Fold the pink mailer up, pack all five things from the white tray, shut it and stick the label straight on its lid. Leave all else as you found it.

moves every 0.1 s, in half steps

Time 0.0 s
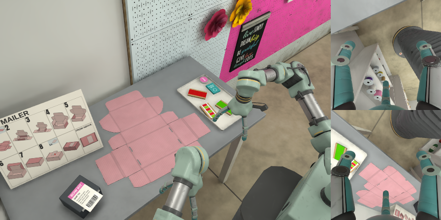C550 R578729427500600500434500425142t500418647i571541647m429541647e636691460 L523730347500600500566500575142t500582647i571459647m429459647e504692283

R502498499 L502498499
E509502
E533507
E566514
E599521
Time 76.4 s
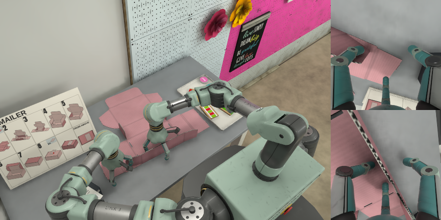C550 R500778421510598483461488409072t500464644i545526647m461521645e562705445 L454772393503600506494506400109t500563647i553468647m445468647e435699323

Rt500486503m510483499
Rt500483503m502491500 Li502499500
Rt500479503m496499502
Rt500477503m492503503 Li501500500
Rt500475503m489507504
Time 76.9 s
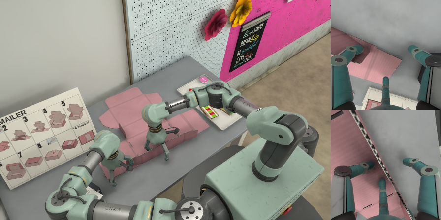C550 R500778421512598484462490408065t500462644i545526647m470507644e560705444 L454772393504600506494506400111t500563647i556468646m445468647e435698323

Rt500473503m486511504
Rt500471503m483515504
Rt500469502m480518504 L502498501
Rt500468501m478521503
Rt500467501m477522503
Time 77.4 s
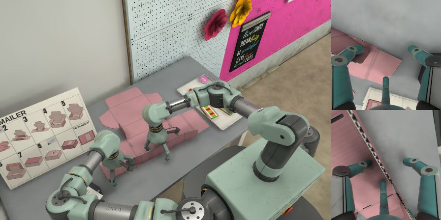C550 R500778421513598485461491408074t500455645i545526647m464513644e560704444 L454772393503600506494506400111t500563647i556468646m445468647e435698324

Rt500468500m475523502
Rt500470499m475522501 Li499500500
R510536503494500498500m474521500 L508500493
R500528503499500502500m474522499 L528500468500496500500
R493520502500502503500t500480498m474522498 L548500436500488503500
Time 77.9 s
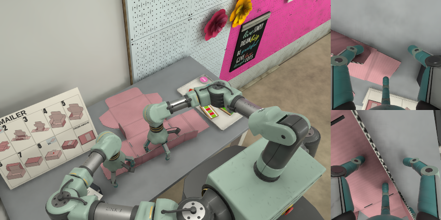C550 R500778421511599487461492408093t500435646i545526647m460523646e560704445 L456772391503600506495506400110t500563647i555468646m445468647e435698323

R503512500494512498500t500486499m474521498 L563500405499472507500
R512504492488518493500t500499500m471519498 L566498391500458510500
R519506489487516490500t500506501m474515497 L554498400500456510500
R520508488t500511502m481509497 L539500421499464507500
R519512482t500515503m493502499 L525500453
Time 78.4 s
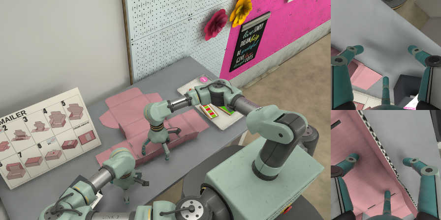C550 R501777421511598483454490412119t500428645i545526647m434544644e562704446 L466772373496600506518507402110t500563647i555468646m445468647e433697311

R523512475t500519502m503496501
R523512465494500498500t500521502m508492503 L508498493500496500500
R522514459494498498500t500523501m513488503 L504498498
R521514458493494499500t500523500m517486503
R519516457492492497500t500520499m521486503 L501498498
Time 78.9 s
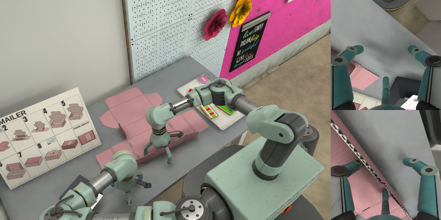C550 R503777417511598484454490412104t500446646i545526647m435536644e562703446 L467772371496600506521507402110t500563647i555468646m445468647e433697310

R520514459492490497500t500516499m523487503
R519514464494490495500t500511498m524487502
R520512472495490493500t500505499m525489502
R515508484t500496500m524490501
R509496502t500488502m521493501
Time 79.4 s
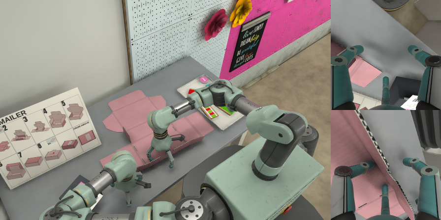C550 R505777411511598482460487409078t500460645i545526647m456523645e563705446 L467773371496600506521507402110t500563647i555468646m445468647e433697310

R505480522497496490500t500486502i502501500m516496501
R508456537495498491500t500482502i504502500m505500502
R509436550490500490500t500492501i499500500m495503501
R505426558487500490500t500492500i505503500m483509501
R493432566487500490500t500498500i503502500m485507500
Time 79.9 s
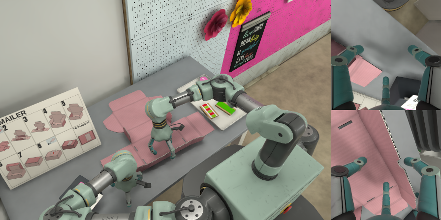C550 R506770418517596478459486410088t500444647i547527647m461524647e563699448 L467773371496600506521507402110t500563647i555468646m445468647e434697310

R480450576489500491500t500493499i508505499m484508499
R472472580491500493500i506503500
R473500576
R480524563t500498500i502501500
R490550541
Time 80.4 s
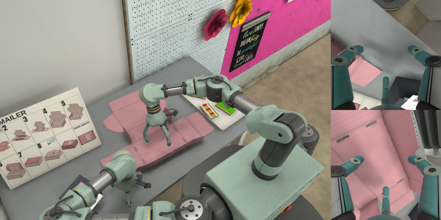C550 R501766432521594472459482411110t500437646i555532647m446531647e558697445 L467773371496600506521507402110t500563647i555468646m445468647e434697310

R498560522
R502546507
hold
hold
hold
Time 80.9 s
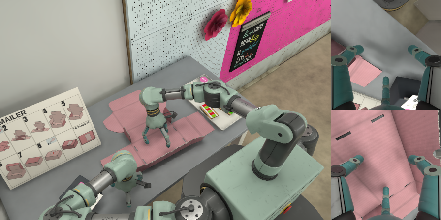C550 R500774435521594472459483411111t500436646i555532647m446532646e556702442 L467773371496600506521507402110t500563647i555468646m445468647e433697310

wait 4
L502498497
hold
hold
hold
R523476506500504500500 L509474515500506500500
R541460510500510500500 L516460528500510500500
